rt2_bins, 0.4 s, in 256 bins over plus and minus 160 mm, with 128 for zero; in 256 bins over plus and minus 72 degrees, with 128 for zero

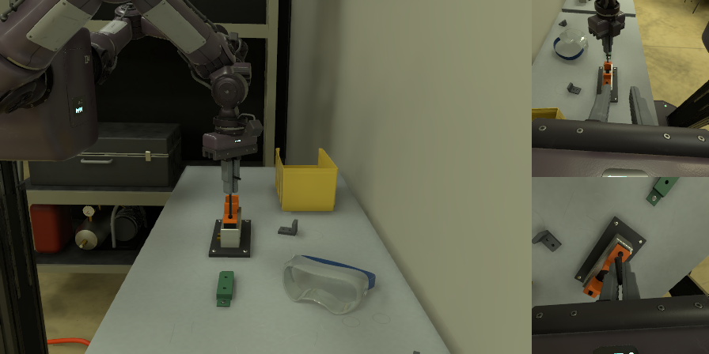R 466 -90 148, 0 -1 -100, -76 -65 0, 4. L 443 207 311, -8 -87 -50, -100 9 0, 24. Base. Camera 505 -1014 460, 4 95 -30, 100 -3 2

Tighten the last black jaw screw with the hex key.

0 127 128 130 128 127 128 255 128 128 128 128 128 128 198 128 128 128
